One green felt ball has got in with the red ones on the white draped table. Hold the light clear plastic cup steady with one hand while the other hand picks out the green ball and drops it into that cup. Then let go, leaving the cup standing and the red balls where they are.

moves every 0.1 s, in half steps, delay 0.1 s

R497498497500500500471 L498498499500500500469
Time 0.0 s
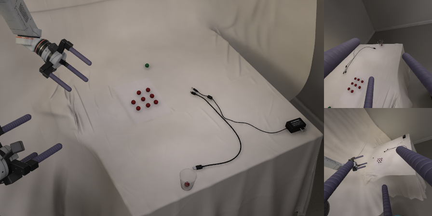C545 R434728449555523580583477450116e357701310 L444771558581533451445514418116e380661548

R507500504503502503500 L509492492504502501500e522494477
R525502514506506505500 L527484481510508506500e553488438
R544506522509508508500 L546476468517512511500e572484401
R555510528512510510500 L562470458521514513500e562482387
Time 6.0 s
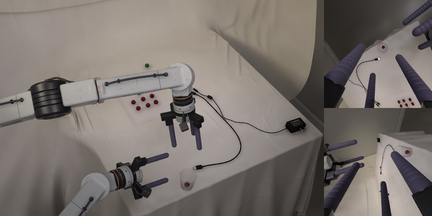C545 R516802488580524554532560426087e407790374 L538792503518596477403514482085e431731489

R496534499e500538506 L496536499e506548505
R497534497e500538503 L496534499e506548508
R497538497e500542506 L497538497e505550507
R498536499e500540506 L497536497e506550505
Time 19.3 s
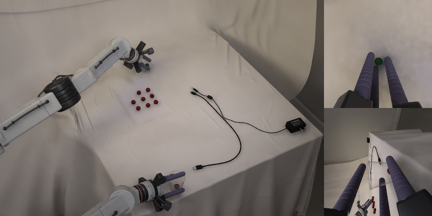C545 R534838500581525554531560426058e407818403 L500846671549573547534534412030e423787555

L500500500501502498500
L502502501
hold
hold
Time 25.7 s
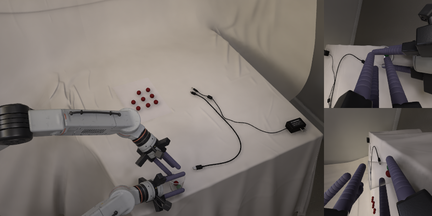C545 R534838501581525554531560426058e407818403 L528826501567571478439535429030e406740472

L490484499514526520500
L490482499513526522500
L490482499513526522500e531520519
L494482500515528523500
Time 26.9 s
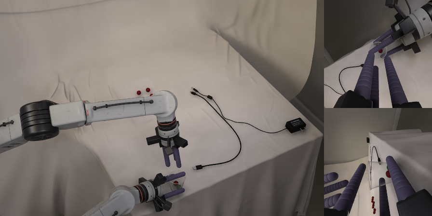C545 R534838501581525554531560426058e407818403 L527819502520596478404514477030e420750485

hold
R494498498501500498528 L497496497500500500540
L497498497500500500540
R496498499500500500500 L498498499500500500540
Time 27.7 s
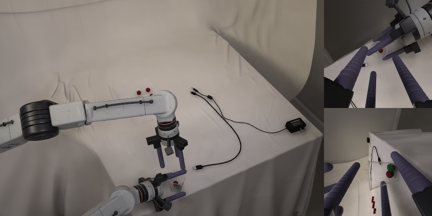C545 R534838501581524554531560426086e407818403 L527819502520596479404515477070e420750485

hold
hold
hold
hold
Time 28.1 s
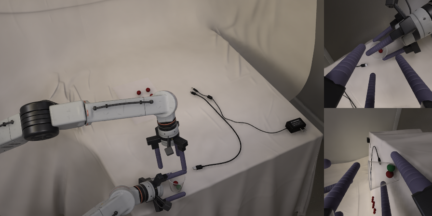C545 R534838501581524554531560426086e407818403 L527819502520596478404515477084e420750485

hold
R490496494
R478492486
R464486477 L498506496
R452480470 L502524491
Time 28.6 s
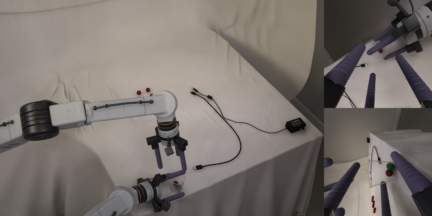C545 R533837499581524554531560426086e408819399 L527819502520596478404514477084e420750485

R446476467 L508542488
R442472463 L510562485e524538484
R437470460 L514578480
R433464456 L513572482
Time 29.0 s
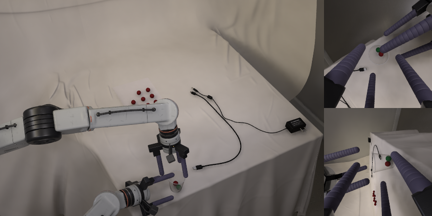C545 R521833492581524553531560426086e408821381 L529829500519596478404514477084e423754483

R428460455 L509552487
R436460461 L503532490500498497500
R451466468 L501518493
R470478482 L500508497
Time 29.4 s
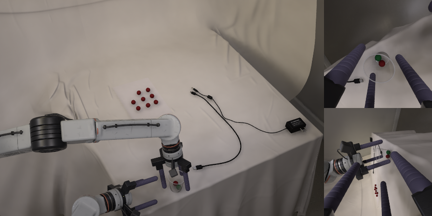C545 R507825483581524553531560426086e406819364 L532842497520596478404515476084e427760481

L498502499
R498496499
hold
hold
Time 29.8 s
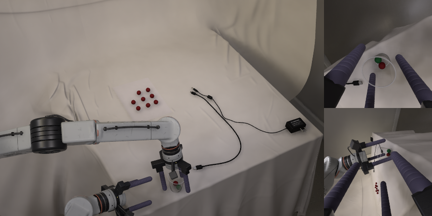C545 R504823480581524554531560426086e405817360 L532843497520595478404515476084e427760481

hold
hold
R500498500
hold
hold
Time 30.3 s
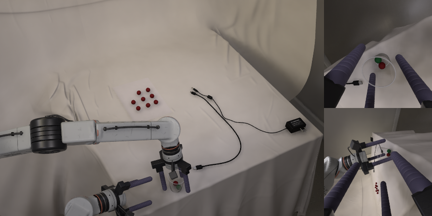C545 R504823480581524554531560426086e405817360 L532843496520595478404515476084e427760481

R498496499 L498496499500500500473
hold
hold
hold
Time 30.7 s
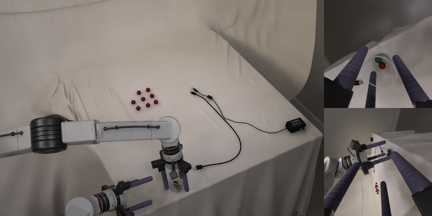C545 R504822480581524554531560426086e405817360 L532843496520595478404515476061e427760481

hold
hold
L497494500500500500497
L498490499
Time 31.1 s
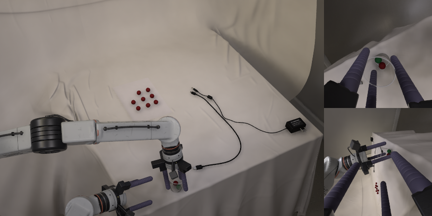C545 R504822480581524554531560426086e405817360 L532843496520596478404515476060e427760481

L504484501
L511480502
L520484504
L527492505
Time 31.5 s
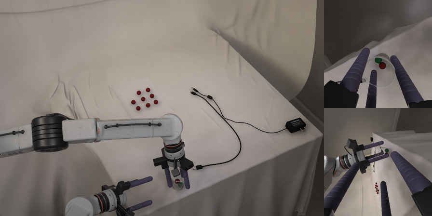C545 R504822480581524554531560426086e405817360 L534840497520596478404515476059e428761483

L529500506
L526506506
L519512503
L510514501
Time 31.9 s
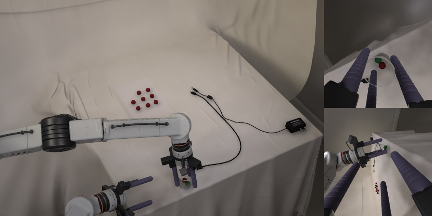C545 R504823480581524554531560426086e405817360 L541842499520596478404514476059e433768489

L504510498
L501506498
hold
L497502500
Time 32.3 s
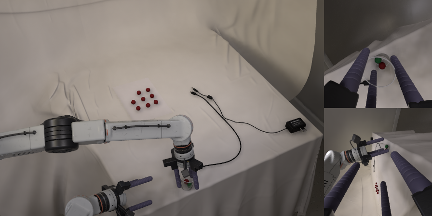C545 R504822480581524554531560426086e405817360 L542843499520596478404515476059e434770490

hold
hold
R497498500 L497498500
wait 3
L497498497500500500525
hold
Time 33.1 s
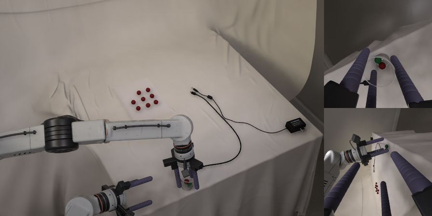C545 R504823480581524554531560426086e405817360 L542843499520596478404515476059e434770490

hold
hold
L496496499
L493484502
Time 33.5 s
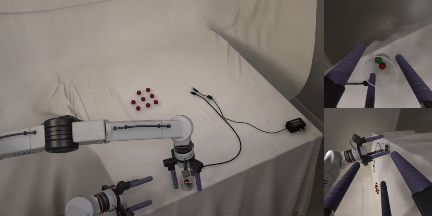C545 R504823480581524554531560426086e405817360 L542843499520596478404515476084e434770490

L491470508
L487450512
L481434516
L478424523497494495500
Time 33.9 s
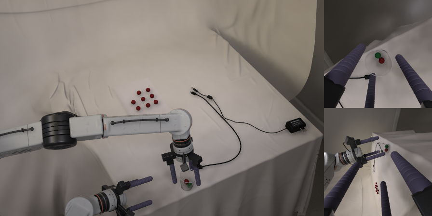C545 R504823480581524554531560426086e405817360 L541836501520595478404515476084e432766491

L477424530492488488500
L476430537487484484500e462444502
L475442547484480481500e462448504
L473454556484478481500e461450512
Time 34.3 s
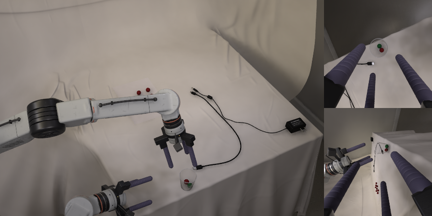C545 R504822480581524554531560426086e405817360 L536820508532591474409522465084e424753492

L472464560484480481500e463456518
L474474554486482483500
L479482543490486487500
L488490524495492493500
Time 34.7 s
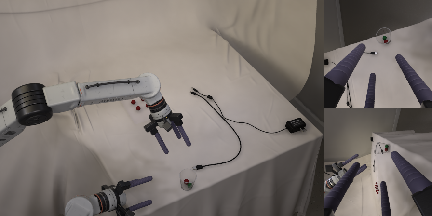C545 R504822481581524554531560426086e405817360 L531814521548582470419529449084e415742495

hold
L498498499
hold
hold
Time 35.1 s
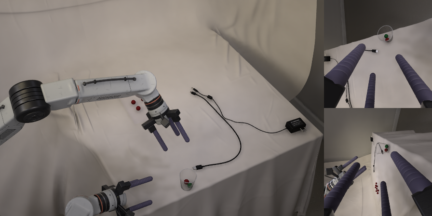C545 R504823480581524554531560426086e405817360 L530813523550581470420529447084e413740496

hold
hold
hold
hold
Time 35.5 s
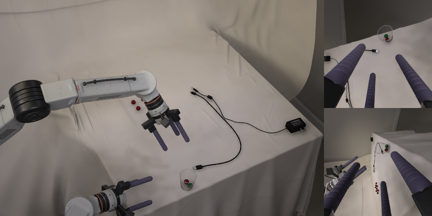C545 R504822480581524554531560426086e405817360 L530813523550581470420529447084e413740496

hold
hold
hold
hold
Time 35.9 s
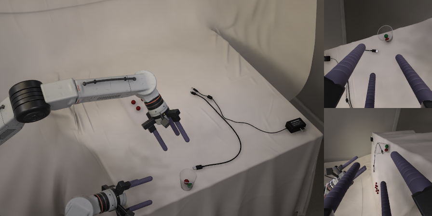C545 R504822480581524554531560426086e405817360 L530813523550581470420529447084e413740496

done
